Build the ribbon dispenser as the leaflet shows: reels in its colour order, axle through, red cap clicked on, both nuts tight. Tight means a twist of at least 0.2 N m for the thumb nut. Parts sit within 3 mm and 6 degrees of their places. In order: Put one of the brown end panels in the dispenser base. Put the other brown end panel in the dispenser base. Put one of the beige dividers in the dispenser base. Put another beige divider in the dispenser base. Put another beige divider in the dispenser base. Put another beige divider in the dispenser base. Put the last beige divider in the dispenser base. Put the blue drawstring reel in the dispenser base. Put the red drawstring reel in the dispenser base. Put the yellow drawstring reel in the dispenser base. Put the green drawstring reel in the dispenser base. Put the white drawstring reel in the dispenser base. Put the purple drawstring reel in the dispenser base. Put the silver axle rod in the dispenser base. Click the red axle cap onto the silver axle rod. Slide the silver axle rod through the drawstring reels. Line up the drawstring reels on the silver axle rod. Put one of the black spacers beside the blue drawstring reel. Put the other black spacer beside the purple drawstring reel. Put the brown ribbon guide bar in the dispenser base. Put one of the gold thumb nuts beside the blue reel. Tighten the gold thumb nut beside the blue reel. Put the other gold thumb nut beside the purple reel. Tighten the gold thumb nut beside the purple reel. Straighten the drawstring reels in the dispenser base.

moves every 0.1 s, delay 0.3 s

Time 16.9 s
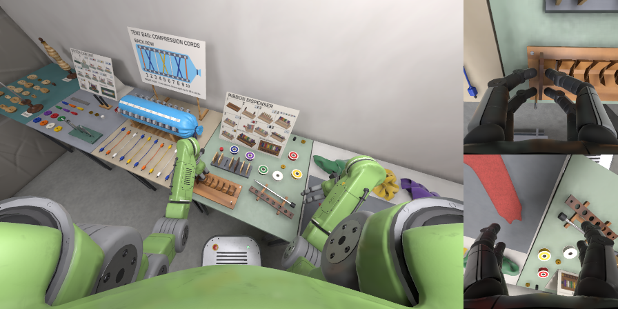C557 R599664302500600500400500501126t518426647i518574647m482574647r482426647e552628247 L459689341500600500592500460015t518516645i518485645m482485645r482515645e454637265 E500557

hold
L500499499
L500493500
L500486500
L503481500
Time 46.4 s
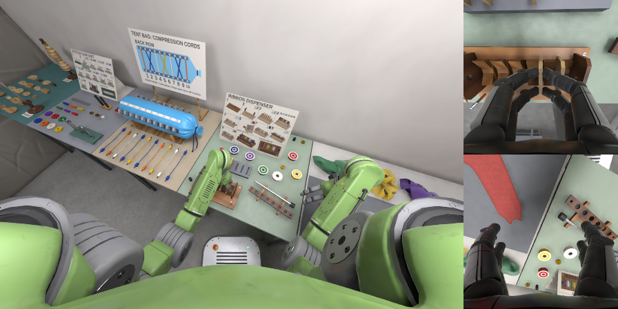C557 R598665302500600500400500501126t518426647i518574647m482574647r482426647e552629247 L490689328500600500591500459002t518508647i518491646m482492646r482509646e458634258 E500557

Lt500503499i500498499m500498499r500502499
Lt500505500i500496500m500496500r500505500
Lm500496500r500504500
Lr500503501
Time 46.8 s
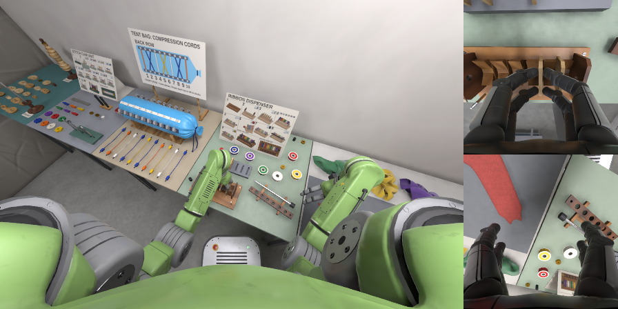C557 R598665302500600500400500501126t518426647i518574647m482574647r482426647e552629247 L490689328500600500591500459007t518511646i518488647m482489647r482511646e458634258 E500557

Lm500498500
hold
hold
L499493499
L500486499
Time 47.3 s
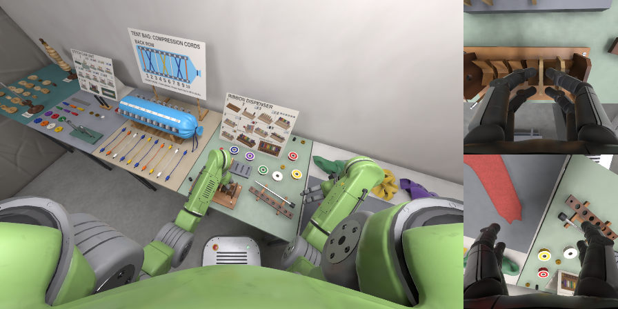C557 R598665302500600500400500501126t518426647i518574647m482574647r482426647e552629247 L490689328500600500591500459014t518515646i518485647m482485647r482515646e458634258 E500557

L501481502
L502480506
L506485517
L510491528500499500500
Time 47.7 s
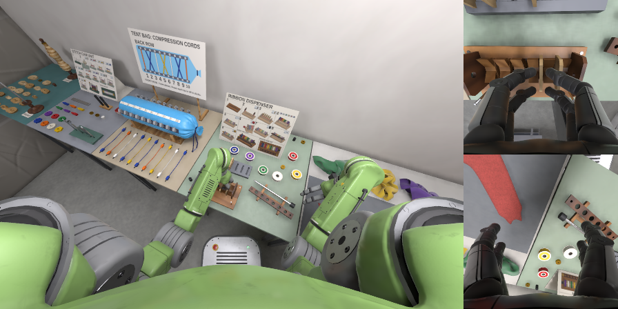C557 R598665302500600500400500501126t518426647i518574647m482574647r482426647e552629247 L490684328500600500591500459014t518515646i518485647m482485646r482515647e458633259 E500557

L512495537
L513497542500499500500t500501500i500499500
L513498543500498500500
L513500540
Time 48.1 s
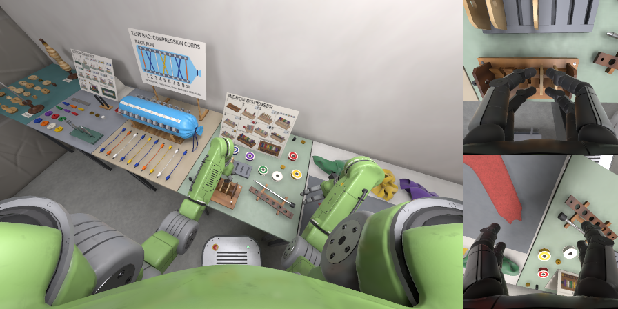C557 R598665302500600500400500501126t518426647i518574647m482574647r482426647e552629247 L494680340500600500591500459014t518515646i518485647m482485646r482515647e463630270 E500557

L511502535
L509505529502499499500
L506510518
L502515508
